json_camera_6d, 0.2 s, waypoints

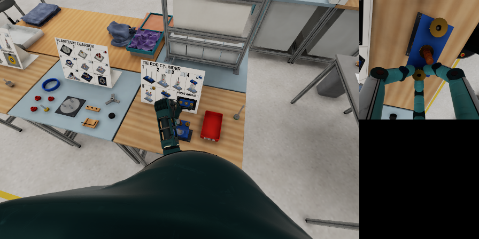R -37 7 873, 0 50 86, -43 78 -45, 18, tips 0 -18 149, 15 9 150, -15 9 150. Base. Camera 1720, 0 -50 -87
{"arm": {"position": [-0.037, 0.007, 0.873], "rotation": [0.905, 0.367, -0.217, -0.426, 0.783, -0.454], "gripper": 0.018, "thumb": [0.000, -0.018, 0.149], "index": [0.015, 0.009, 0.150], "middle": [-0.015, 0.009, 0.150]}, "base": [0.000, 0.000, 0.000]}

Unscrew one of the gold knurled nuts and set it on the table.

{"arm": {"position": [-0.036, 0.006, 0.871], "rotation": [0.987, 0.137, -0.083, -0.160, 0.858, -0.488], "gripper": 0.024, "thumb": [0.000, 0.010, 0.130], "index": [-0.022, -0.013, 0.116], "middle": [0.023, -0.013, 0.116]}, "base": [0.000, 0.000, 0.000]}
